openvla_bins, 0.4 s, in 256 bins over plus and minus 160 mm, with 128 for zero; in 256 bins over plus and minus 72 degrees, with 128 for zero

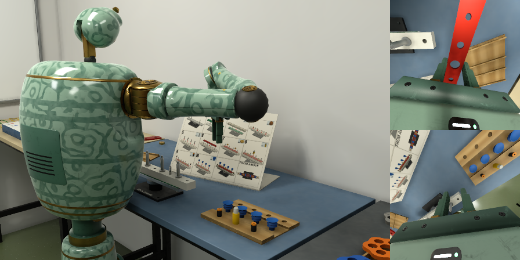R 75 28 1437, 1 97 23, 27 22 -94, 28. L -287 39 1783, 0 97 23, -47 -20 86, 35. Base. Camera 586, -1 -97 -23

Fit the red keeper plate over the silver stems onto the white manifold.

128 128 128 128 128 128 65 128 128 128 128 128 128 1 123 149 117
